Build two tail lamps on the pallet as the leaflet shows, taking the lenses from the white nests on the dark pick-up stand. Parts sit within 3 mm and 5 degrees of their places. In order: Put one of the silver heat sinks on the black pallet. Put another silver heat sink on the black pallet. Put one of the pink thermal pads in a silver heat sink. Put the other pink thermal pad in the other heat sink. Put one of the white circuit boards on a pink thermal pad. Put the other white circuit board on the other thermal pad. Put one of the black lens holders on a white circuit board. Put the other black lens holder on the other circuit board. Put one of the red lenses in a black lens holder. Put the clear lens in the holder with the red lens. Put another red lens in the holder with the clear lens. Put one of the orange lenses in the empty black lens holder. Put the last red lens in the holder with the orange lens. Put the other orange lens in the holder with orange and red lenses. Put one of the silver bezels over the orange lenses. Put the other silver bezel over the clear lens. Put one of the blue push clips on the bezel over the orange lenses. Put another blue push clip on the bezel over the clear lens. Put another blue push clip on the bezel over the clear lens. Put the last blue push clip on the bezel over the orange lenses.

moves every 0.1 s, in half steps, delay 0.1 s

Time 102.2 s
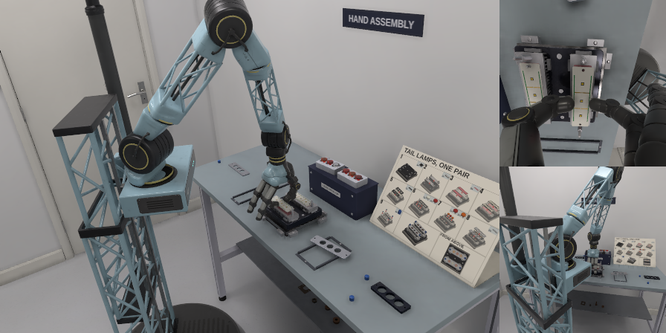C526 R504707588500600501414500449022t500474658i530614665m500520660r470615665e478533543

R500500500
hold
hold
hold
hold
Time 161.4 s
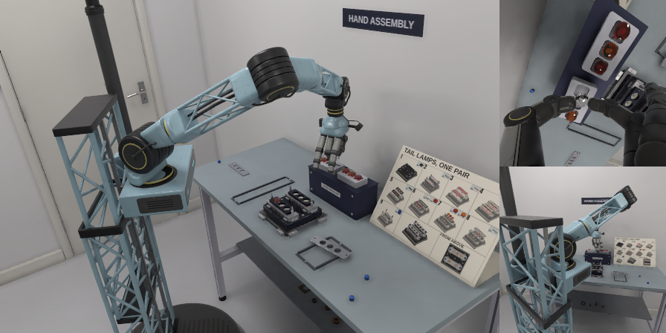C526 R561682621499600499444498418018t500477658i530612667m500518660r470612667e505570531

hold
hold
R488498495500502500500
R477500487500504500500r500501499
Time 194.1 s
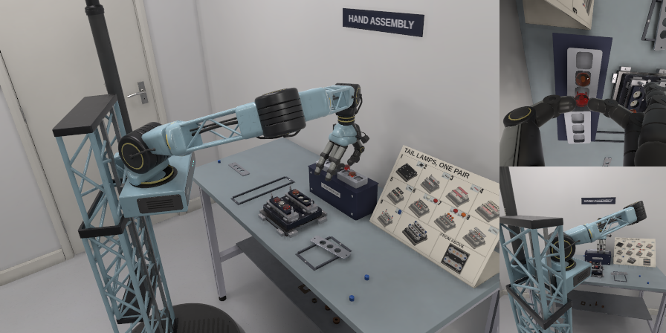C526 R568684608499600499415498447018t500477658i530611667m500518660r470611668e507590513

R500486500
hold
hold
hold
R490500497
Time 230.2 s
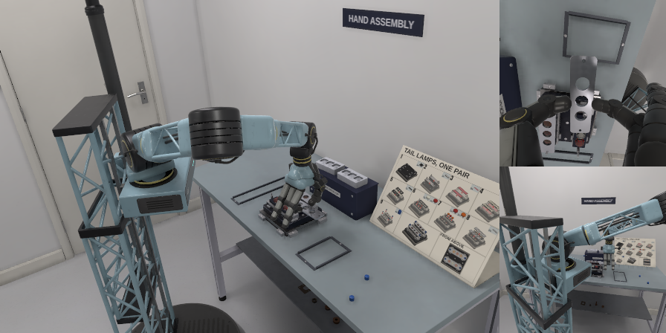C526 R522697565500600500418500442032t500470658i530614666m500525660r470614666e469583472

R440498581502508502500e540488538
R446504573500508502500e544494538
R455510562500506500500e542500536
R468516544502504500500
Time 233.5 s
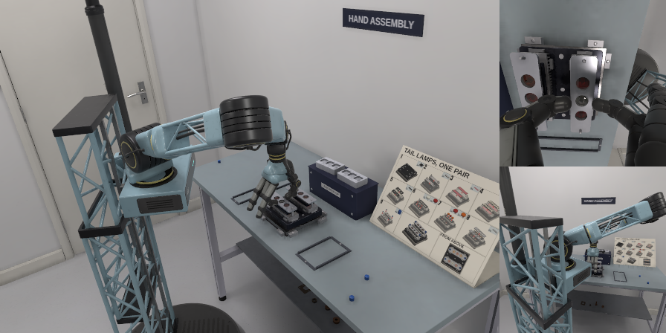C526 R504705588500600500414500449032t500469658i530615665m500525660r470617664e485584486

Rt500495500i500502499m500506500r500501499
Ri500506496m500506500r500504496
Rt500497500i500507494m500505500r500506495
Ri500506495r500506495
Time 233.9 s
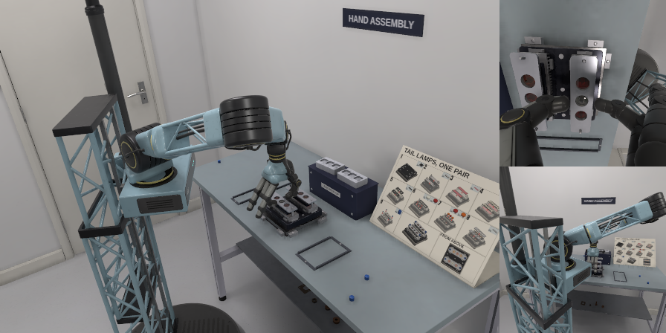C526 R504705588500600500414500449041t500466658i530618663m500530660r470618663e485584486

Ri500504496
Rr500501499
Ri500504496r500501498
Ri500503497r500502498
Rr500504496
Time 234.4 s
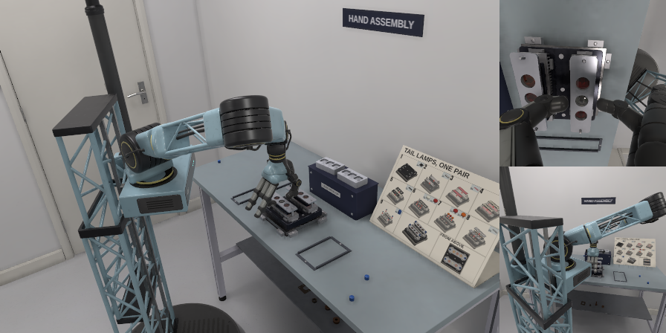C526 R504705588500600500414500449045t500464658i530621660m500533660r470622659e485584486

R500498500t500502501i500504496m500496500r500504497
R500492500t500505500m500493500e496502494
R500482498t500509500m500490500
R500474498t500511500m500494500
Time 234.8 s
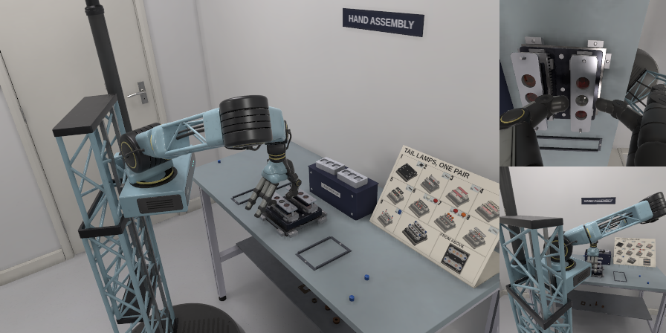C526 R504704588500600500414500449040t500466658i530620661m500530660r470624658e485584485

R507470488500504500500t500510500m500495500
R517474473500510500500t500499500i500504496m500497499
R533484452500516500500t500502497i500502498m500488495r500496503e464494470
R544500432500524502500t500499500i500505496m500497500r500500499e458506458
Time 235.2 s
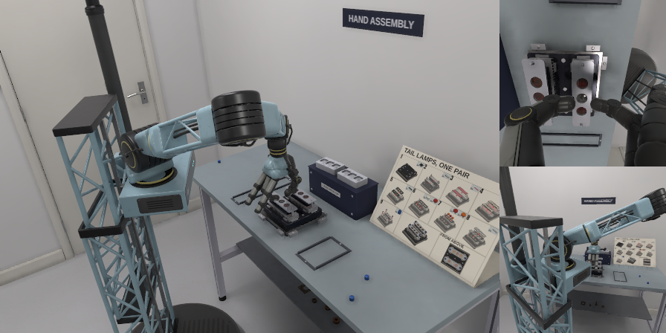C526 R506699585501600500412500452023t500476658i530620661m500522660r470625657e480579483

R554510417500528500500t500503500r500501499e454510456
R557514409500530500500t500502500i500505496m500499501r500502499e456510460
R559514409500532500500t500508496i500499500m500489494r500497503e460510464
R559516409498532500500t500502500i500502498m500502500r500500501e466512470
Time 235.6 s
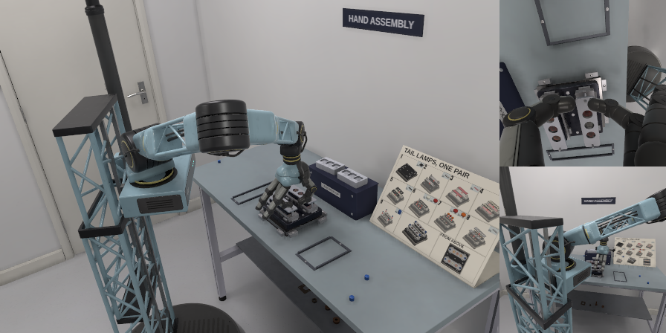C526 R517700569500600500405500470018t500476658i530623659m500518660r470625657e471581474

R559516409498532498500m500505502r500501499e469514472
R559516409498532498500e473514475
R559516407500530498500e475512479
R561516409500530498500r500502498e481516483
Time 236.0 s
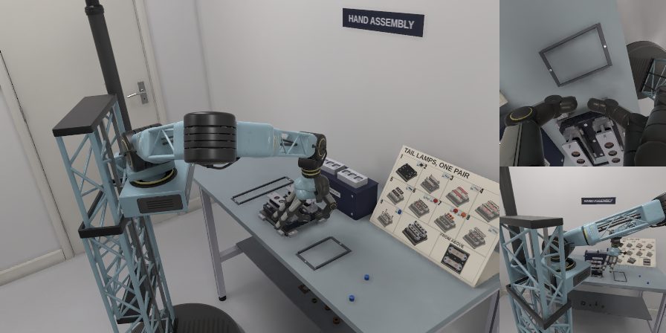C526 R531703549499600500400499494016t500479657i530624657m500519659r470623658e464585467

R559516409498532498500r500503497e487518485
R559516409498532500500e493520488
R559516409498532500500e497520490
R559516409498532498500e500522492
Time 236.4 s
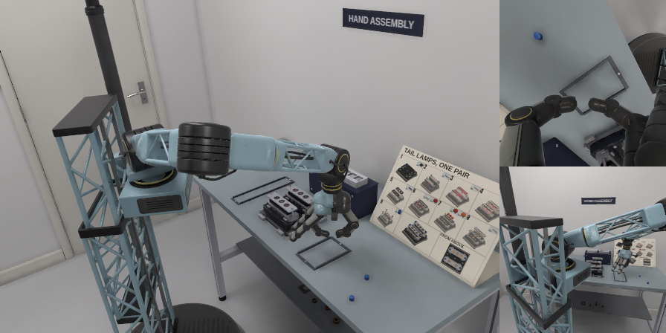C526 R544707530499600501402499518017t500478658i530624657m500519660r470622659e461589464

R557516411498530498500e502524492
R555520415498530498500e508526496
R548524426498526498500e510524499
R537526446498520498500e512528499
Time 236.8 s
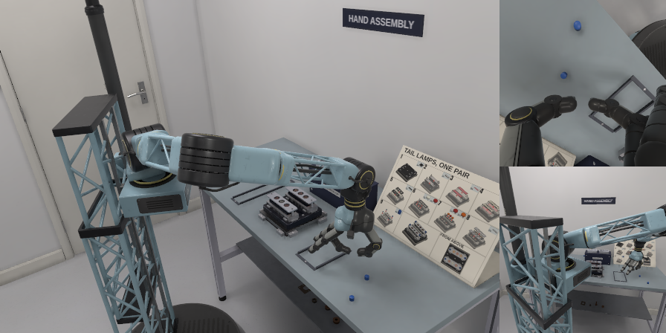C526 R557711511499600501408499540018t500478658i530624657m500519660r470622659e462595462

R526522465498512498500e510518501
R513518483
R504510496500502498500
R500504500
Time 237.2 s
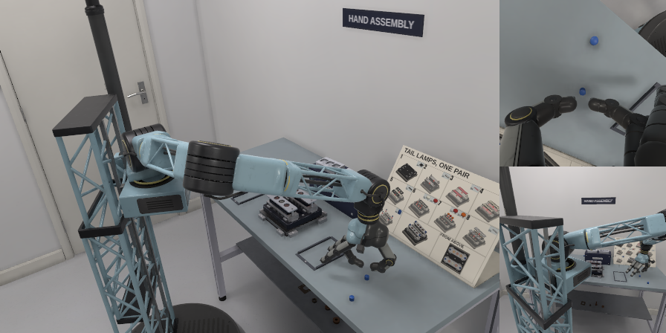C526 R563716502500600500413500549018t500478658i530624657m500519660r470622659e464600462

hold
hold
hold
hold
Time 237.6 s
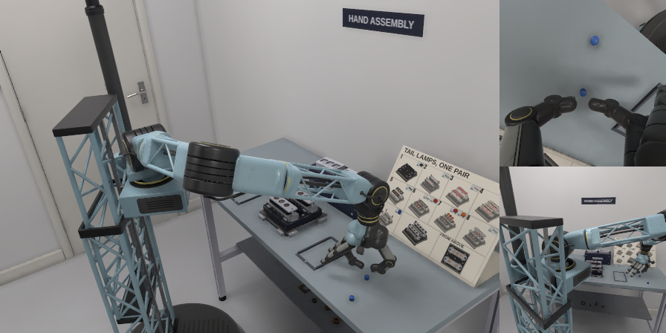C526 R563717502500600501413500549018t500478658i530624657m500519660r470622659e464600462

R500504502
R500512504
R500520504
R500524502
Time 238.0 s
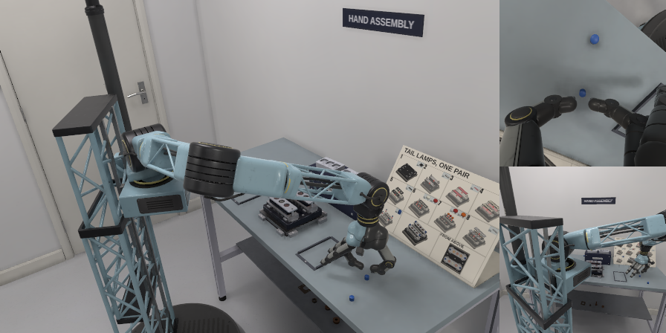C526 R563718502500600500413500549018t500478658i530624657m500519660r470622659e464600462

R498524502
R498522500e504516498
R500516500e504516498
R500512500
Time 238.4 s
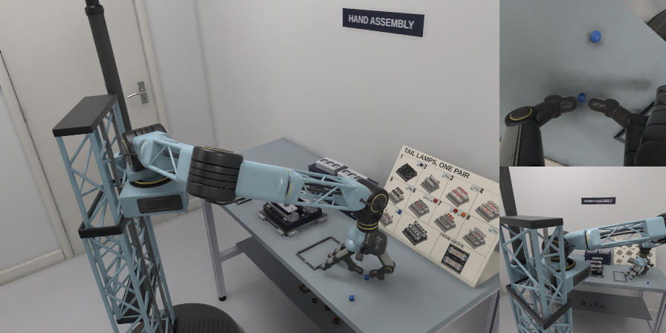C526 R563723503500600500413500549018t500478658i530624657m500519660r470622659e465603462

hold
hold
hold
Rt500504500m500497500r500502498
Rt500505500m500495500
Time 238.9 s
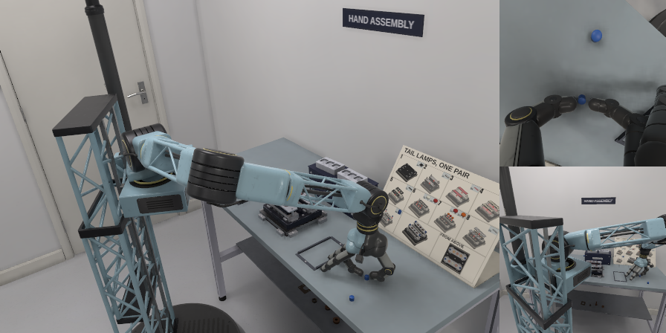C526 R563724503500600500413500549017t500478658i530624657m500519660r470622659e466604462

hold
Rt500504500m500495500r500503497
Rt500503500m500495500
Rt500503500m500495500
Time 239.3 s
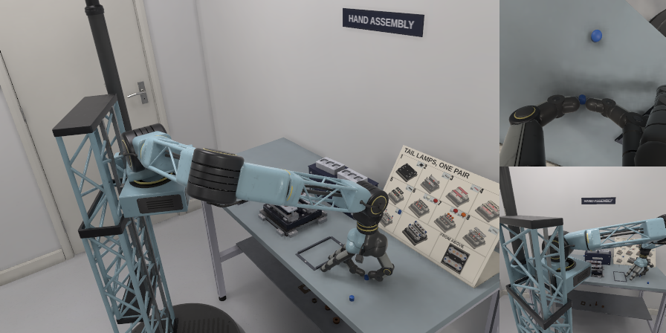C526 R563724503500600500413500549007t500483658i530624657m500514660r470621660e466604462

Rt500499499m500499499
Rt500500499i500495504m500497498r500501499
R500502500i500493506r500499501
R500504500t500503499i500493506m500497499r500498502
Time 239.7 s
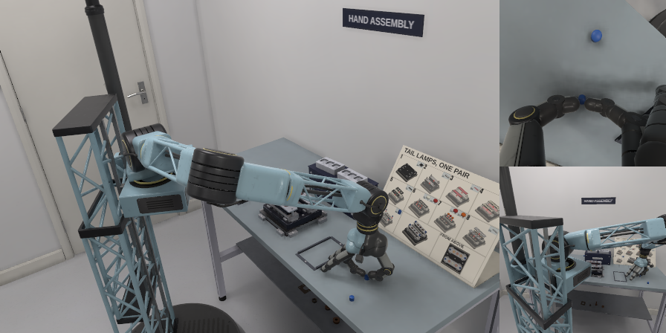C526 R563724503500600500413500549006t500483658i530622659m500513660r470620661e466604462

R500506500i500492506
Ri500495504r500498502
R500500500498500500500i500496503r500497502
R500496500i500497502
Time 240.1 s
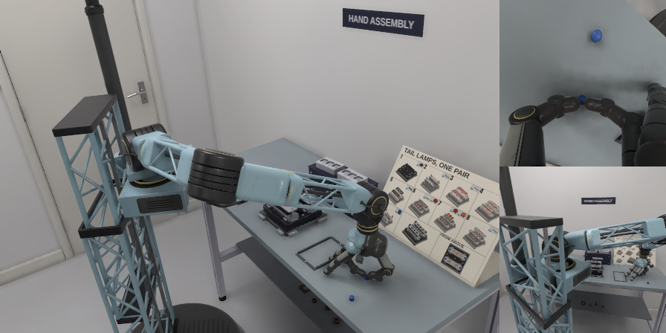C526 R563725503500600501413500549006t500483658i530614666m500513660r470619662e466605462

R500488502
R500476502500500500500
R500464500e492482500
R500456500e490480499
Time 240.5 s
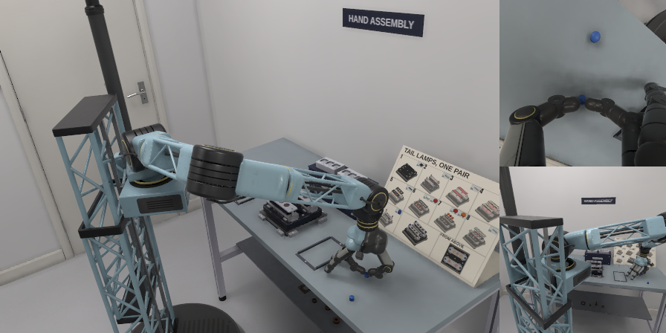C526 R563721503500600500413500549006t500483658i530611667m500513660r470612668e466602462

R500460500
R500470500
R500484500
hold
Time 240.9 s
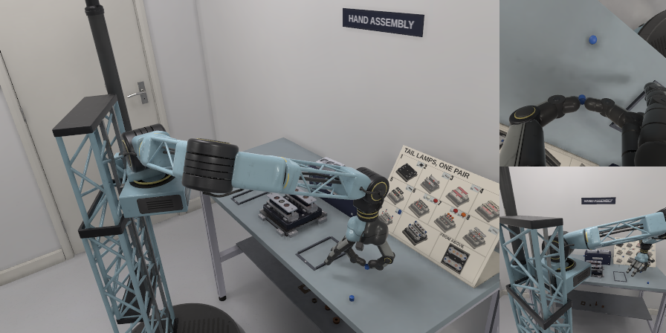C526 R563714503500600500413500549006t500483658i530611667m500513660r470612668e464598462

R500498500
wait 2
R495494510t500504498i500497502m500494497r500504497
R491490524500498500500i500494504m500493497r500501499
R482482545500496500500i500492505r500499501e498482504
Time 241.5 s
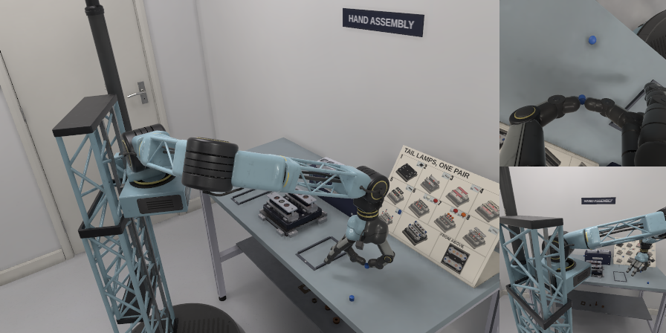C526 R562713503500600500413500549006t500483658i530611668m500513660r470612668e463597462

R472476567500496500500i500493504r500498501e500476508
R466472584500494500500i500494503r500499500e503470512
R461468598500494500500i500495503e509466518
R459470602500494502500i500494503r500502499e513466521
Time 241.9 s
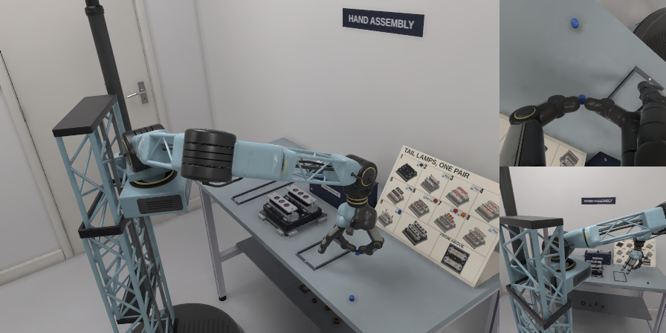C526 R557708516501600500411501546006t500483658i530602673m500513661r470606671e463592464

R459472600502492502500e517466525
R461472602502492502500e519470525
R459472602502494502500i500498501m500493496e521472527
R459474604502494502500e525474529
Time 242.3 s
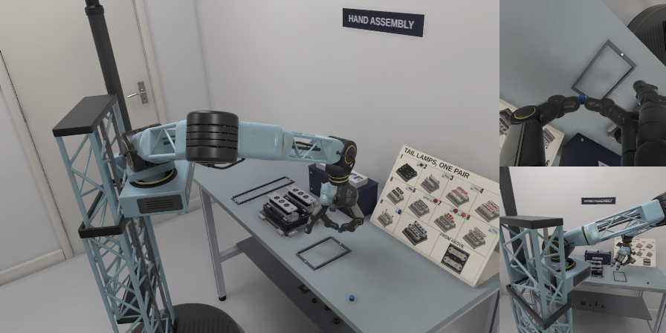C526 R547702538500600500409501542006t500483658i530597676m500513661r470607671e467584469

R459474604500492500500e528476534
R459480604500492500500e534480536
R459486604502494502500e538484540
R461492604502494502500e544488544
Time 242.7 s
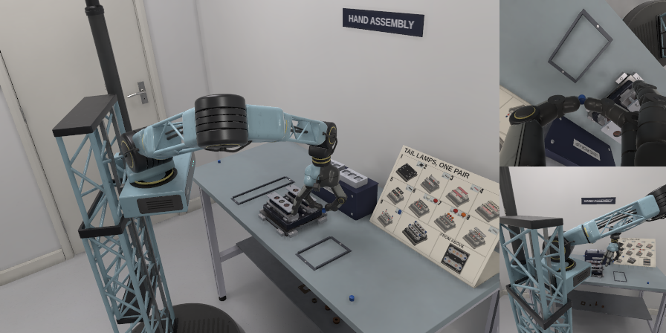C526 R538696560501600499407501537006t500483658i530596676m500513660r470607671e473578477

R458496606502492502500e548492549
R456496606502492500500e549494553
R457496604502492500500e549496557
R457496604502492500500e551496563
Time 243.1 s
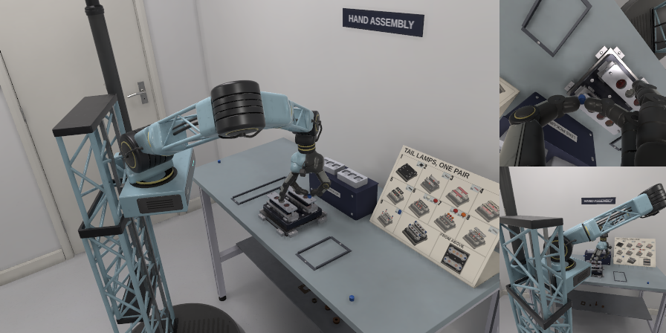C526 R528695582500600500405500533006t500483658i530596676m500513660r470607671e483575488

R459496604500494502500e553498567
R461502598500494502500e552504569
R465508586502494500500e547508563
R475514565502494500500e538510548
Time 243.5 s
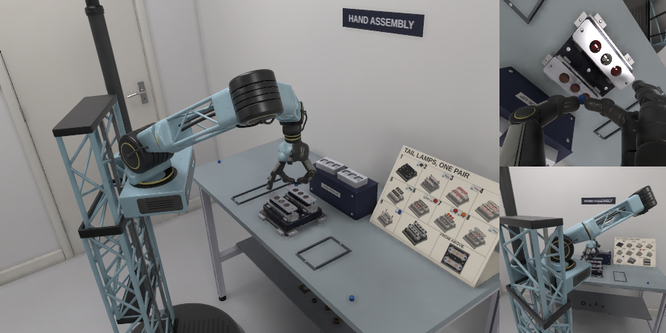C526 R519695604500600499404500528006t500483658i530596676m500513660r470607671e494575503

R484518541e528514534
R491518520
R496514506
R500508500
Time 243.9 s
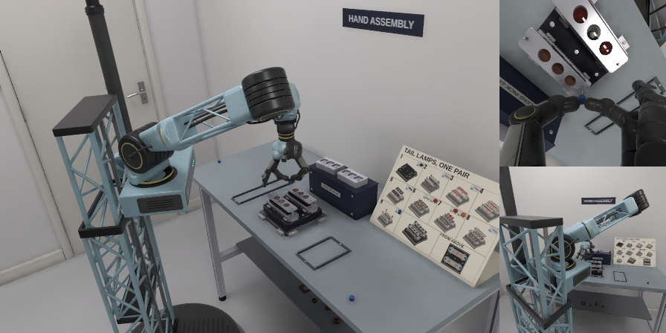C526 R515698614500600499403500525006t500483658i530596676m500513660r470607671e500577511

hold
R500500500
hold
hold
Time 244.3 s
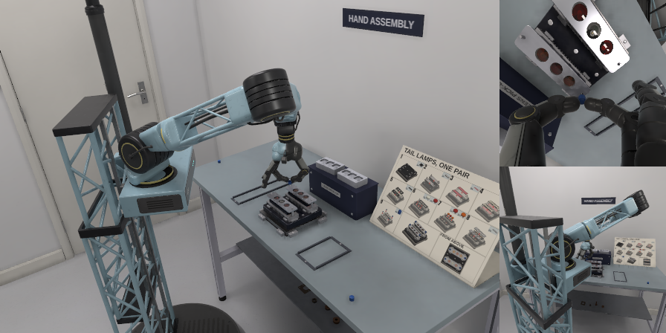C526 R515699614500600500403500525006t500483658i530596676m500513660r470607671e501577512

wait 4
R500502498
R500506498
R500508498
R500508500
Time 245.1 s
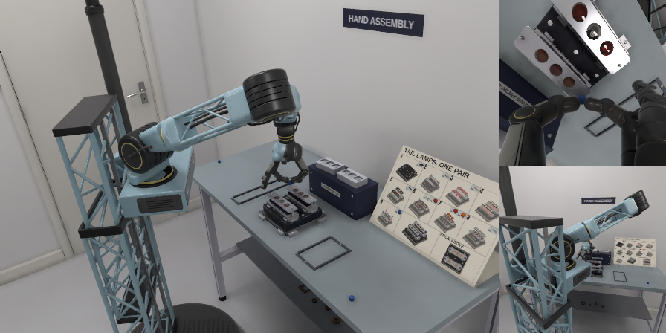C526 R515700614500600500403500525006t500483658i530596676m500513660r470607671e501578511

R500506502
R500506500
R500506500
hold
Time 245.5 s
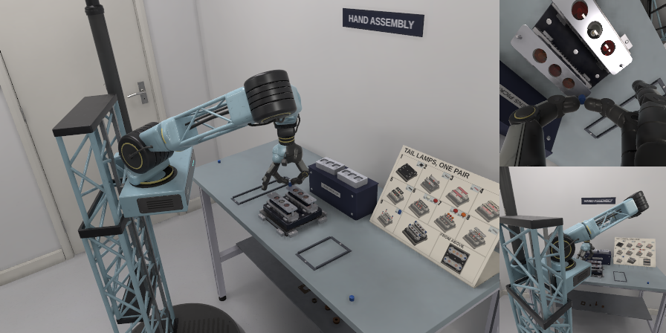C526 R515702614500600500403500525006t500483658i530596676m500513660r470607671e501578512

hold
hold
R500504500
R500510500
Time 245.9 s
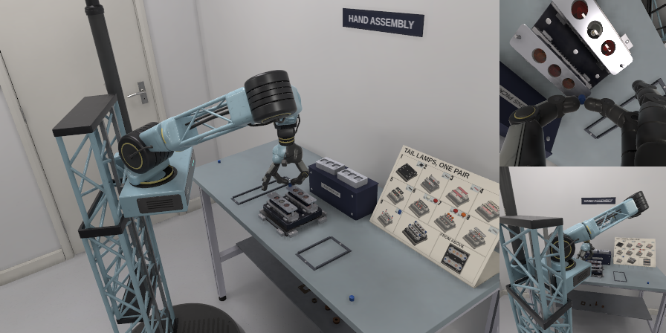C526 R515702614500600500403500525006t500483658i530596676m500513660r470607671e501579512

R500512500
R500516500
R498518500
R500518500
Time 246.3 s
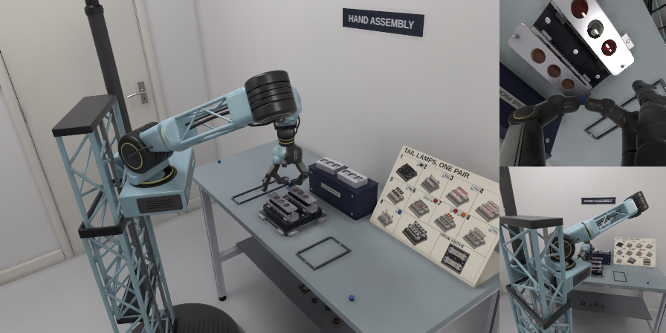C526 R515703614500600500403500525007t500483657i530596676m500513659r470607671e502579512

Re506516498
hold
R500508500
R498500500
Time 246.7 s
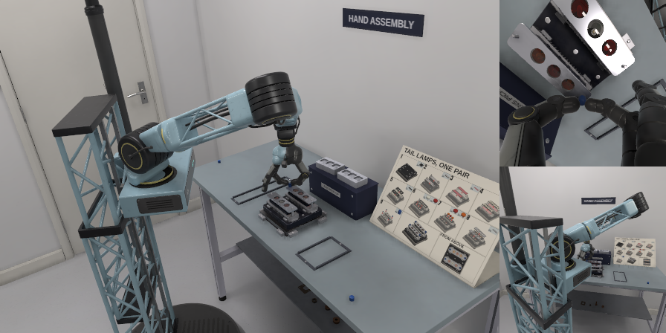C526 R515703614500600500403500525007t500483657i530596676m500513658r470607671e502580512

R498494500
R500492500
R500492500t500504498i500502498m500495498r500502498
Ri500505497r500504497
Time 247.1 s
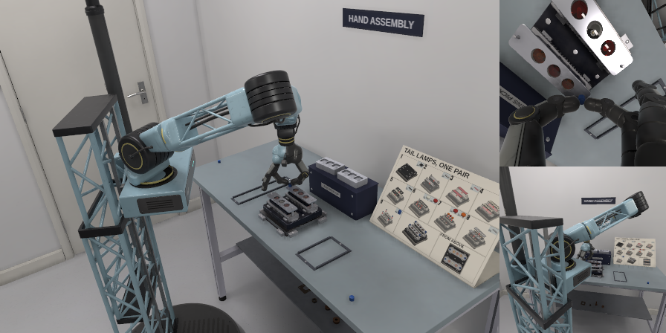C526 R514702614500600500403500525006t500483658i530596676m500512660r470607671e501579512

hold
Rt500505497i500502499m500494497r500505497
Ri500498501r500503498
hold
